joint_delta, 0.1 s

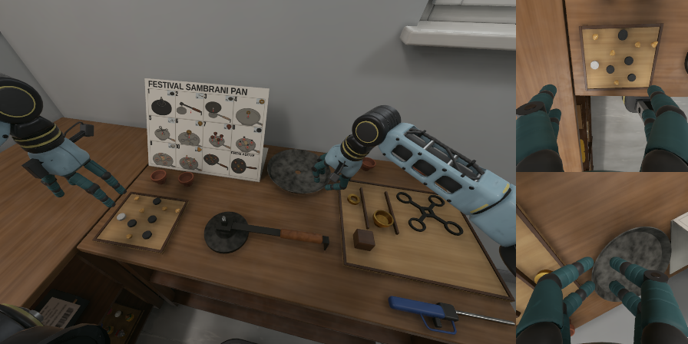R joints 75 31 -71 85 75 -83 -17, 570 -91 91, 20 22 -96, 36 89 28, 19, tips 19 -18 131, 19 17 131, -19 18 131, -19 -18 131. L joints -23 76 46 116 87 -115 107, 343 455 166, 0 0 -100, 0 -100 0, 112, tips 19 66 131, 19 -66 131, -19 -66 131, -19 66 131. Torso joints 581. Base. Head 12 45. Camera 133 18 524, 69 15 -71, 21 -98 0

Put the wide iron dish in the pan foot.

R488498504481490531591501t500500500i500500501m500500501r500500501 L501502501499503498501500 T498 B500500500
